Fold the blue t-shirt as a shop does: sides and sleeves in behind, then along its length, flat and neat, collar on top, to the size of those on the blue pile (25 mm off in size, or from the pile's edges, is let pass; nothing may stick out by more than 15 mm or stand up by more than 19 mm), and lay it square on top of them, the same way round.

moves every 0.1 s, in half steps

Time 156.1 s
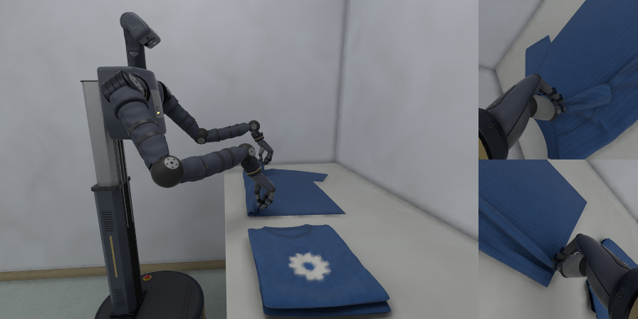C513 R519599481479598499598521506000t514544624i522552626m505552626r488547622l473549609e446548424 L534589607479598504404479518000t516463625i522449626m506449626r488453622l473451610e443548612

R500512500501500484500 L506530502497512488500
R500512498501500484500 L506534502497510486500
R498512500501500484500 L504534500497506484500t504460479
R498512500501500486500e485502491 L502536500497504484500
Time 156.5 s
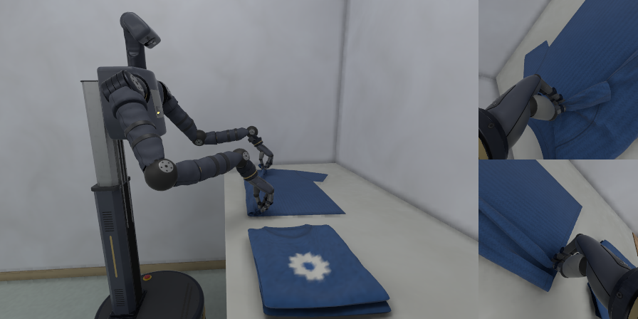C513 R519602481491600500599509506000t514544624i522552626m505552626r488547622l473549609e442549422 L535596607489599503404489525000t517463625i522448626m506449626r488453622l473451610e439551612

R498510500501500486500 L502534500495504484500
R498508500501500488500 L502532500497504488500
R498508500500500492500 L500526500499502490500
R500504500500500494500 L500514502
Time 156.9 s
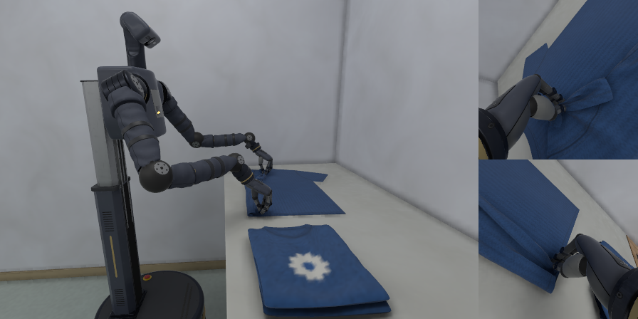C513 R519604481499600500600501506000t514544624i522552626m505552626r488547622l473549609e439550421 L536603607499600501404499528000t517463625i522448626m506449626r488453622l473451610e435554611

R500500500500500498500
hold
hold
R500500500500500498500t506535480i496476488 L502500498498502498500t503461479m499511494
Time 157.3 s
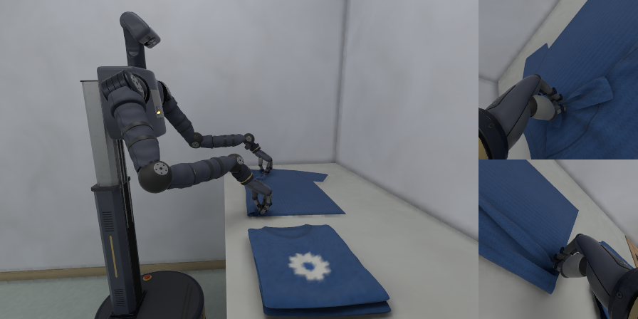C513 R519604481500600500600500506000t514544624i522552626m505552626r488547622l473549609e439550421 L536603608500600501404500528000t517463625i522448626m506449626r488453622l473451610e435554611

R500500500500500494500t504523488i497486494m500496496r499506501l498506501 L502500498496502494500t502473488i498514494m499503497r499494501l499495500
R502500500500500494500t502498498i499505499m499511499r499516501l498513502 L502502498496500492500t499496496i499495499m499489499r499485501l498484501
R502500500500500494500t502480501i500518500m499516500r500523500l500523500 L502500500498500494500t498514499i499482499m501483500r499477500l499476500
R504500500500500494500t503477501i501519500m500513499 L506500498498500494500t498519500i499482500m500486500r500483500l500484499
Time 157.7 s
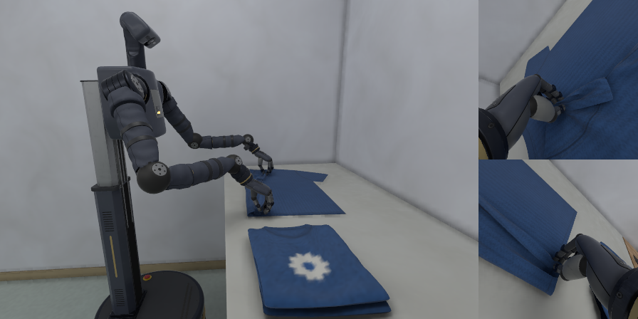C513 R520604481504600500600496506006t514539623i521558626m504561625r487562623l471563610e437551421 L537603607504600498404505529009t516464623i522441626m504439625r487438623l471435611e433555611

R506500500500500494500t501480501i500516499m500512500r501511499 L508500498498500494500t499519501i499484499m500488500r501492499l501493499
R506500500500500494500t500492500i500506499m500507500l501504500 L506502496498500494500t500507500i499494499r501495499l501496499
R506500500500500494500t500499500m500503500 L506500498498500494500t500501500
R506502500500500494500l500501500 L506500498498500494500i500501500
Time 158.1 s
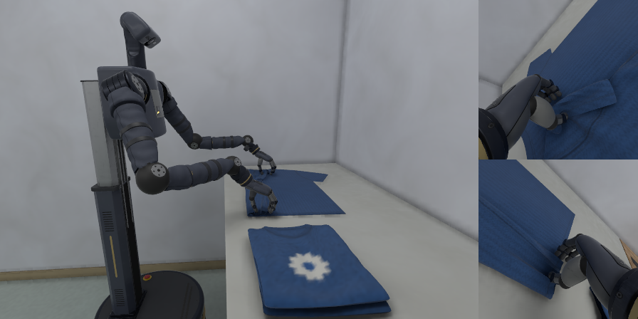C513 R521604481508600501599492506038t515520624i521573625m504573625r488573622l473574609e437551421 L538604607509600497405509528038t515480624i521427625m504427625r488428621l472426609e433555610

R508500500500500494500i500499500 L510500497498500492500m500500501
R508500500500500494500 L510500497498500494500t500499501
R508500500500500494500 L510500497498500496500t500498500
R510500501 L512500497498500496500t500498500
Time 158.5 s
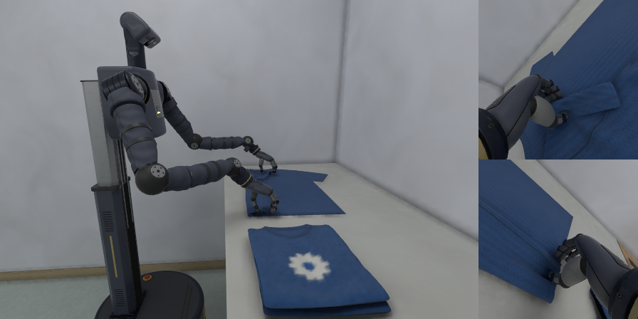C513 R523604481513599501599487506036t515521624i521572625m504572625r488573622l472575609e436552422 L541603606513599496405514528037t515479625i521428625m504427626r488427621l472425609e433555610

R510500501500500496500 L514500497
R512500501500500496500 L516500495500500498500
R514500501 L518500495
R518498501500500496500 L518500493500500498500
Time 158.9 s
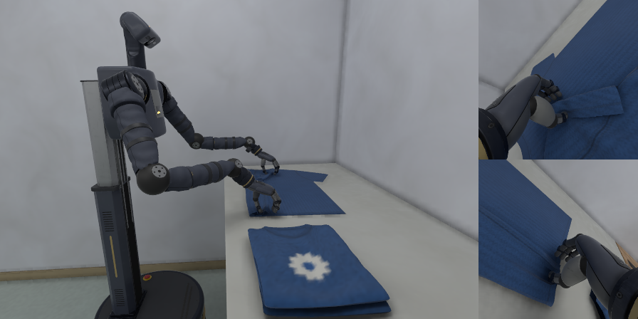C513 R526604481515599501599485506036t515521624i521572625m504572625r488573622l472575609e437552423 L544604605515599496405515528036t515478624i521428625m504427626r488427621l472425609e436554608

R518500501 L520500493
R518500501 L520500493498500496500
R518498501500500498500 L520500495
R512498501 L514500497
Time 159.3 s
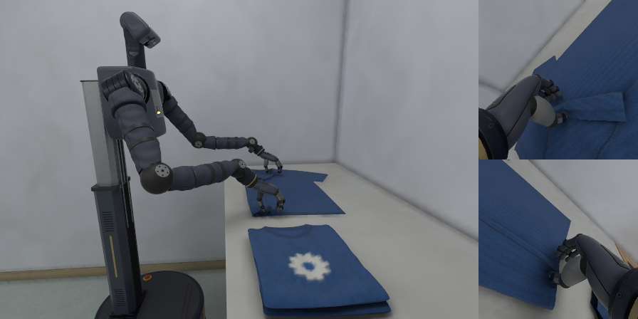C513 R530603482517599501598483506036t515521624i521572625m504572625r488573622l472575609e439552424 L548604604517598495406518528036t515478624i521428625m504427626r488427621l472425609e440553606

hold
hold
Lt501500500
Lt500501500
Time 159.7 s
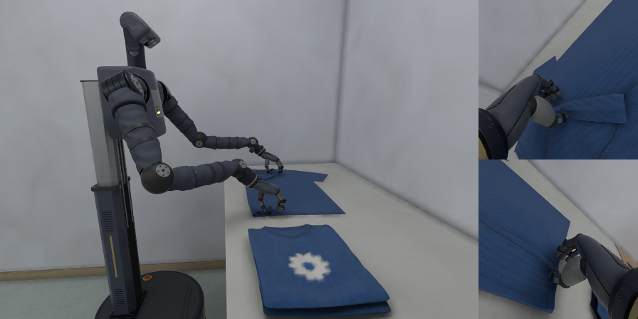C513 R530603482517599501598483506036t515521624i521572625m504572625r488573622l472575609e439552424 L549603603517598495406518528036t515478624i521428625m504427626r488427621l472425609e441552606

L500500500
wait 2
R498502500500500502500t500505500i500496500m500495500r500495500l500495500 L498502500502500502500t500495500i500504500m500506499r500505500l500506500
R498502500500500506500 L498502502502500506500
R498502500500500508500t500505500i500496500m500495500r500495500l500495500 L498502502502500508500t500495500i500504500m500506500r500505500l500505500
